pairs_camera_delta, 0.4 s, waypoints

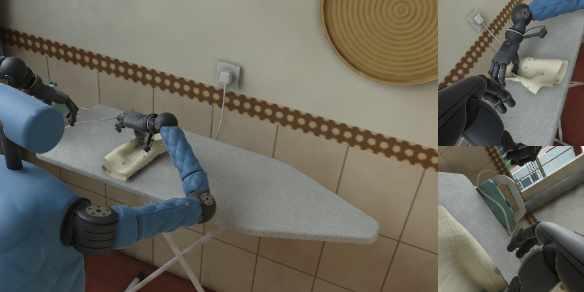R -300 -39 1812, -23 42 88, -80 -60 7, 66, tips 16 5 124, 27 87 124, 6 88 124, -16 88 121. L -497 -72 1655, -7 82 56, -87 22 -44, 60, tips 17 -9 123, 27 -85 124, 6 -85 124, -16 -85 121. Camera 1930, 7 -82 -56

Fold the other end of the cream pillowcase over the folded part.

R: position x=+10 y=-8 z=+14 rotation rx=+0.0 ry=+0.1 rz=+0.0 grip=+1 thumb thumb_x=+0 thumb_y=+0 thumb_z=+0 index index_x=+0 index_y=+0 index_z=+0 middle middle_x=+0 middle_y=+0 middle_z=+0 ring ring_x=+0 ring_y=+0 ring_z=+0 | L: position x=+0 y=+0 z=+0 grip=-1 thumb thumb_x=+0 thumb_y=+0 thumb_z=+0 index index_x=+0 index_y=+0 index_z=+0 middle middle_x=+0 middle_y=+0 middle_z=+0 ring ring_x=+0 ring_y=+0 ring_z=+0
